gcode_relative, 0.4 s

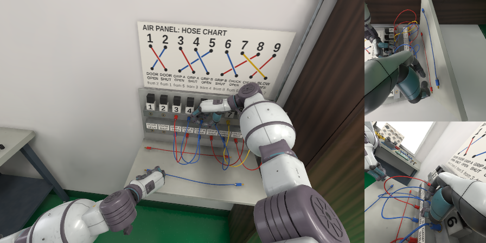R 851 93 212, -3 32 -95, -26 91 32, 0, tips 24 44 134, 27 71 135, 9 55 79. L 591 206 68, 53 65 -55, -80 60 -5, 3, tips 24 -41 133, 26 -75 135, 9 -54 93. Base. Camera 276 -102 708, 70 35 -63, 48 -88 4

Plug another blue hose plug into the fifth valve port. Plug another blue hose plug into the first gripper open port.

T1 G91 G1 X1.4 Y-0.4 Z1.6 A0.0 B0.0 C0.0 S0.1
T2 G91 G1 X0.0 Y0.0 Z0.0 A0.0 B0.0 C0.0 S3.4
